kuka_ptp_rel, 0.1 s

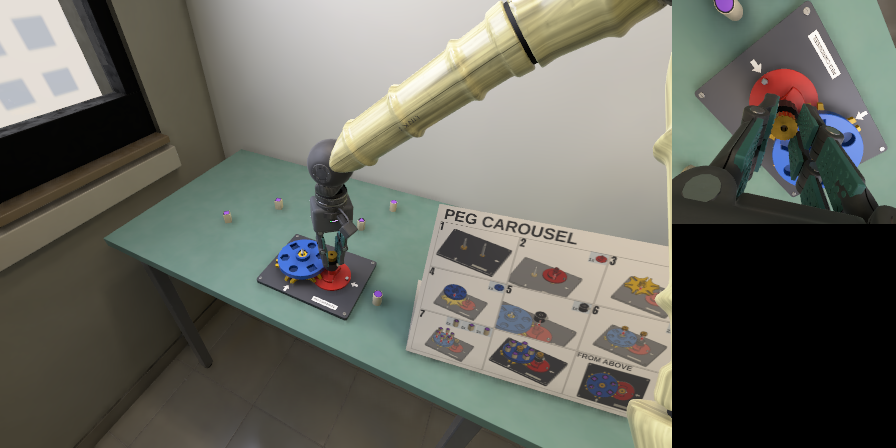R joints 134 16 39 114 126 47 55, 642 -23 91, -1 0 -100, -15 99 1, 22. Torso joints 574. Base. Head -3 41. Camera 134 -6 611, 76 -4 -65, -5 -100 0

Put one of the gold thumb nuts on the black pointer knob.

PTP_REL {A1 1.24, A2 -1.75, A3 -1.83, A4 0.01, A5 2.92, A6 -1.80, A7 9.91}
GRIP(13.6)
